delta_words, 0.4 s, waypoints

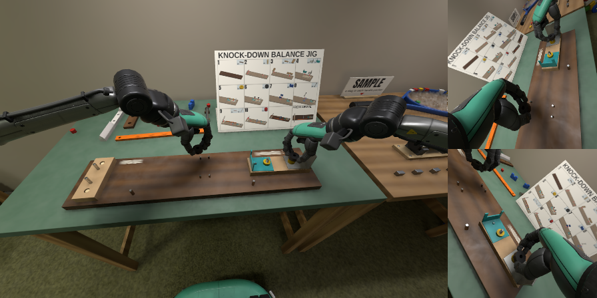R 217 356 322, 1 100 1, -53 0 85, 22, tips 14 28 124, 24 65 125, 6 65 125, -10 43 56, -22 42 51. L -70 327 321, -1 100 0, -71 -1 -71, 23, tips 15 -27 124, 24 -64 125, 6 -66 126, -10 -41 61, -21 -40 56. Base. Head -5 38. Camera 434, 1 72 70, 100 -1 0

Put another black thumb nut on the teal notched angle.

R down 2 close 15t501512497i499494498m500495498r500500500l500500500 L right 0 close 15t500491498i500503499m500505498r500499497l500499497 B500500500
